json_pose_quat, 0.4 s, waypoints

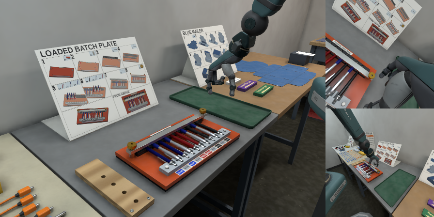R 355 -218 151, -11 22 -97, 66 -71 -24, 47, tips 15 4 124, 15 89 125, 6 44 74. Base. Camera 570 596 460, -3 -91 -42, -100 1 5
{"arm": {"position": [0.355, -0.218, 0.151], "rotation": [0.124, -0.925, -0.358, 0.013], "gripper": 0.047, "thumb": [0.015, 0.004, 0.124], "index": [0.015, 0.089, 0.125], "middle": [0.006, 0.044, 0.074]}, "base": [0.000, 0.000, 0.000]}

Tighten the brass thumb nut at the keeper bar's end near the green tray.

{"arm": {"position": [0.338, -0.205, 0.174], "rotation": [0.168, -0.891, -0.415, 0.076]}}
